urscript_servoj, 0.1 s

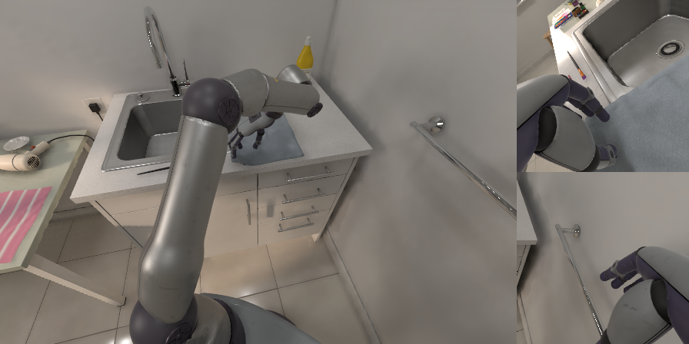R joints -37 -5 97 -44 75 49, 395 -242 1225, 0 0 -100, 98 -20 0, 106, tips 16 -12 136, 28 115 137, 6 116 138, -18 116 134. L joints -13 41 81 -40 94 155, 523 305 950, 6 0 -100, 60 -80 4, 46, tips 17 -41 137, 26 -90 138, 5 -116 138, -18 -116 134. Head 27 49. Camera 40 35 1442, 59 30 -75, 45 -89 0
servoj([-0.6476, -0.0882, 1.6968, -0.7595, 1.3040, 0.8547]) # right
rq_move(0) # right
set_thumb([0.016, -0.012, 0.136]) # right
set_index([0.028, 0.115, 0.137]) # right
set_middle([0.006, 0.116, 0.138]) # right
set_ring([-0.018, 0.116, 0.134]) # right
servoj([-0.2230, 0.7118, 1.4112, -0.7028, 1.6469, 2.6985]) # left
rq_move(144) # left
set_thumb([0.017, -0.041, 0.137]) # left
set_index([0.026, -0.090, 0.138]) # left
set_middle([0.005, -0.116, 0.138]) # left
set_ring([-0.018, -0.116, 0.134]) # left
set_head([0.4693, 0.8483])

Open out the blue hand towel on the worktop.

servoj([-0.2139, 0.7180, 1.4382, -0.7075, 1.6164, 2.7155]) # left
set_ring([-0.017, -0.116, 0.134]) # left
set_head([0.4668, 0.8486])
